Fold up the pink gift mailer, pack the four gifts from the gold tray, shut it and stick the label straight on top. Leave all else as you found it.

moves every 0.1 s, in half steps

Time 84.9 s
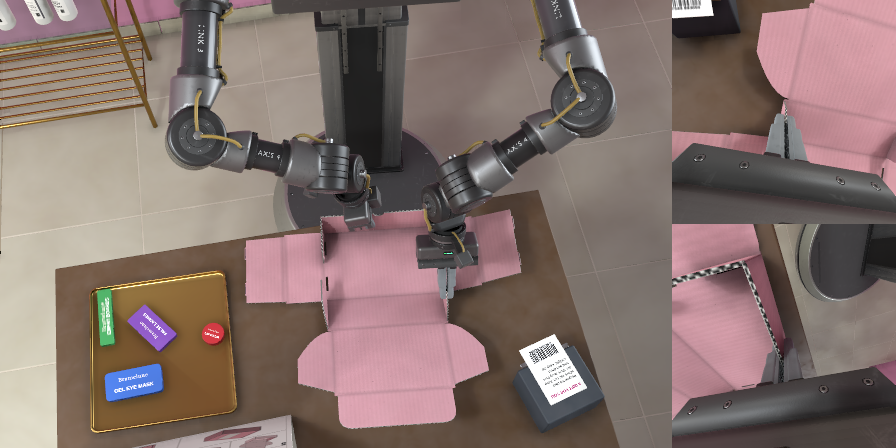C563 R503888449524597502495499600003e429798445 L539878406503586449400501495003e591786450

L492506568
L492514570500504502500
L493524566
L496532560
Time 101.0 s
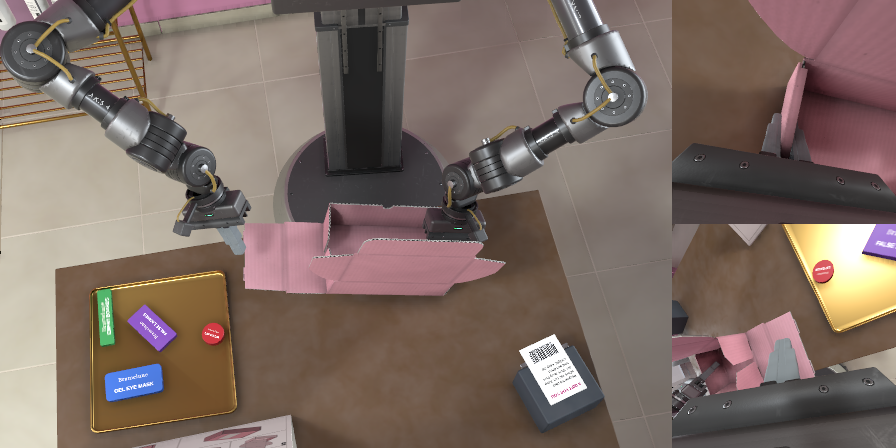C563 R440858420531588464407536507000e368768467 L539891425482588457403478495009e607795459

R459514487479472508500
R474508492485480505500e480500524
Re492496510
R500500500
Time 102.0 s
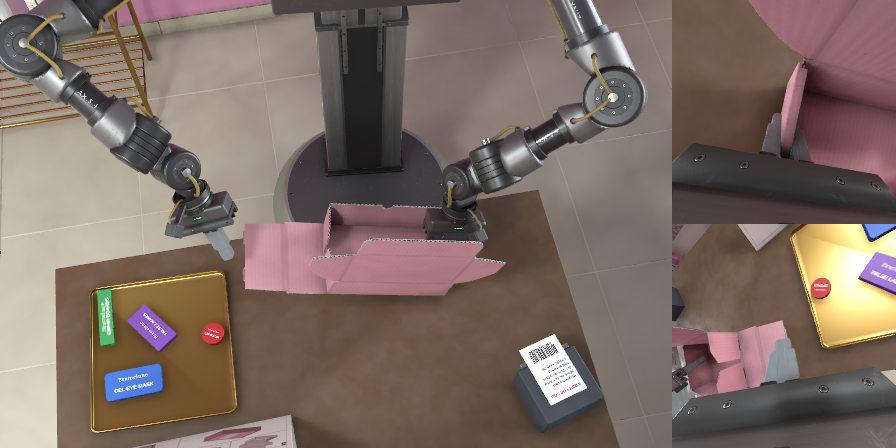C563 R435860418533585460406534494000e363769472 L539891425482588457403478495009e607795459

L501498504
hold
hold
R500506500
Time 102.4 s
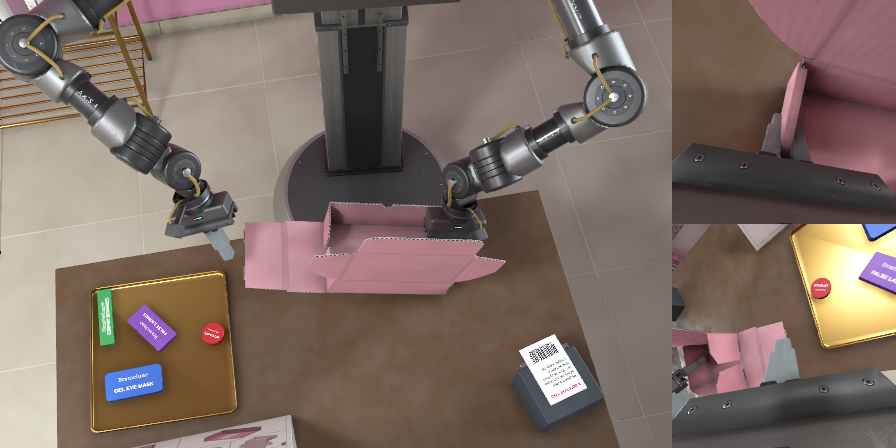C563 R435860418533585460406534494000e363769472 L539891426482588457403478495009e607795459

R494540499
R488578500
R488596502
R499590504
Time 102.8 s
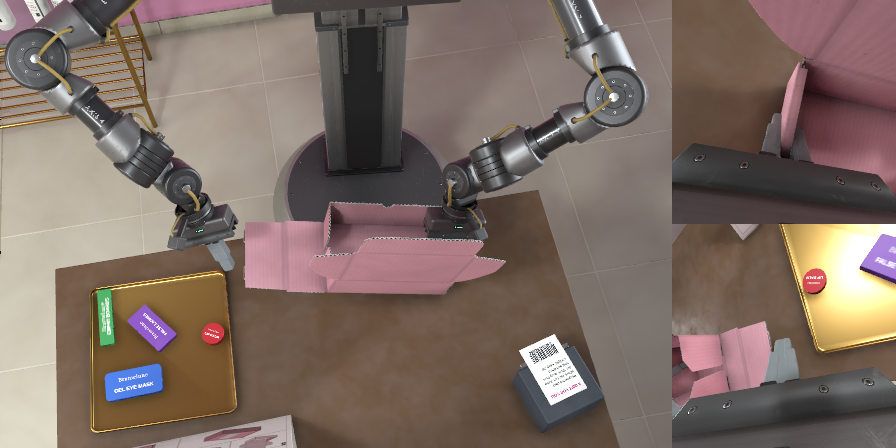C563 R434874418533585460406534494000e365776471 L539891426482588457403478495009e607795459

R525568504
R552542505
R551502503 L500498500500500498500
R533474502e511486482 L500498500501500494500
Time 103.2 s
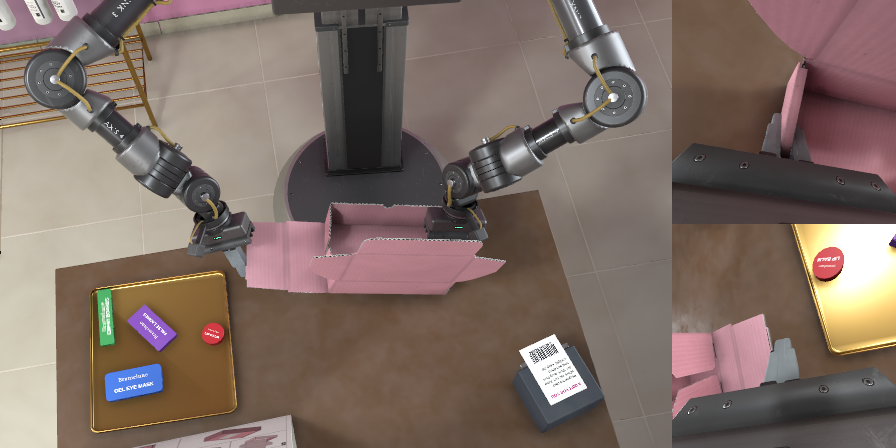C563 R441880419533585460406533494000e371784468 L540891426484589457402480495009e607795459

R527460501501500496500 L492498499500500490500
R529466503501500492500 L488498500502500486500
R536476506500500490500 L490498500501500482500
R543478505500500490500 L494498499501500482500
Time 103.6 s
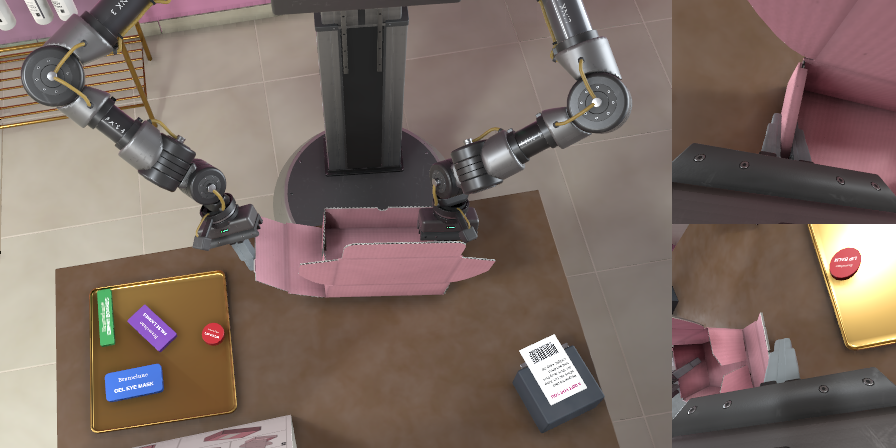C563 R447874420537584460408538494000e371781466 L538891426494590458401491495009e600795456

R553480503501500492500 L496500499501500482500
R559476502501500494500 L496502499501500484500
R574466505500500500500 L496502499500500490500
R587456507499500506500e563480440
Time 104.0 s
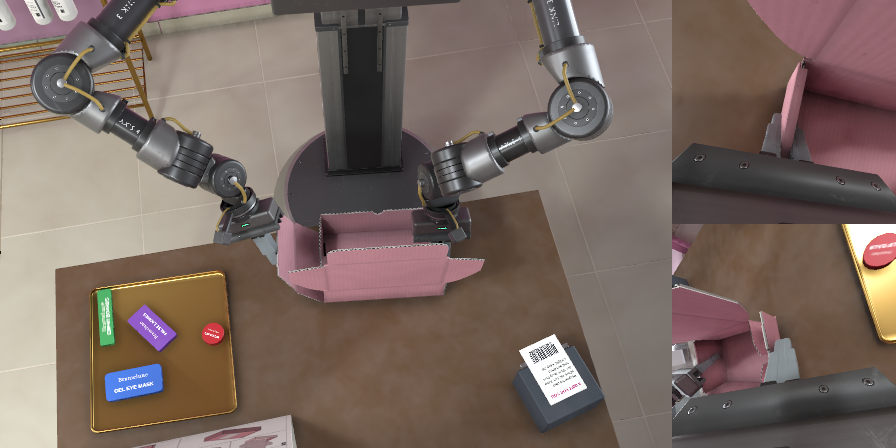C563 R460868421539583460409541495000e376781462 L537891425502591458400500494009e592796453

R594458506499500508500e581478431
R588472503500500510530e592482433
R578492503500500514500e597488437
R563510501499500520540
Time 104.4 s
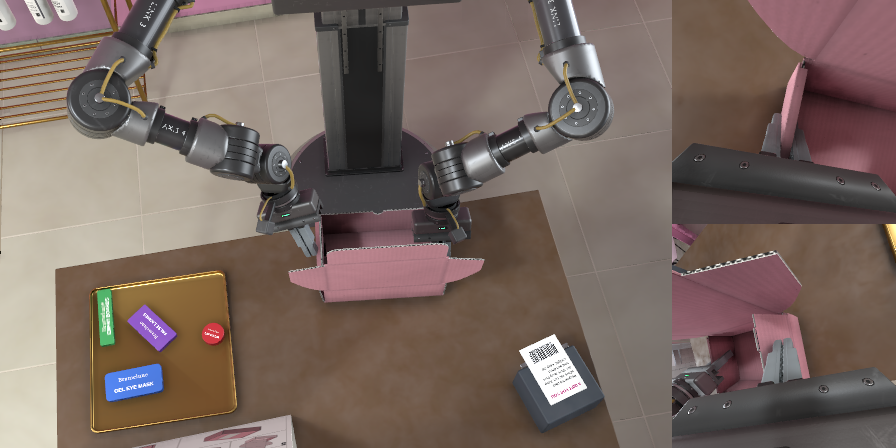C563 R476864422532586460406533494009e393777449 L537891425502591458400499495009e592796453

R541524501499500527540
R525530502497500531540
R516536501497500531540
R514540502499500529528
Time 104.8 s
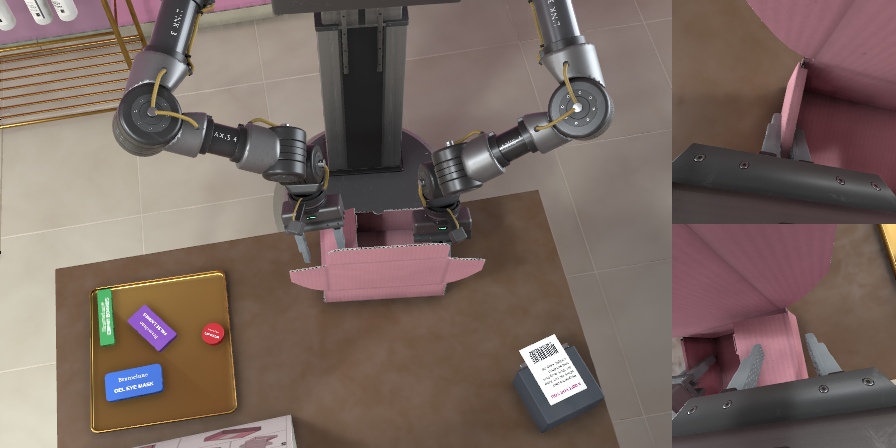C563 R481870422515590458401514494066e413778441 L538891425502591458400500494009e592796453

R511548504501500526500
R507554503500500524500
R500560502499500518500
R494560499499500508485
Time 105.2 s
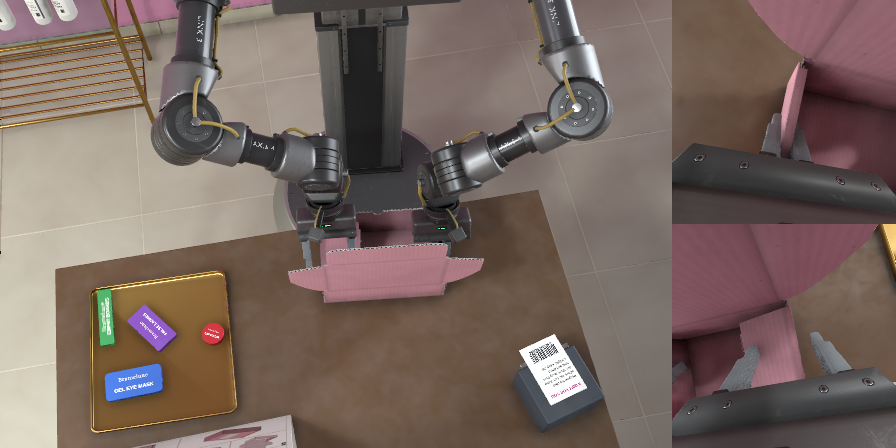C563 R482880422502591458400500494072e428783439 L537891425502591458400500495009e591796453

R488558500
R482556501500500500473
R482542501e493520507
R484530503502500502486
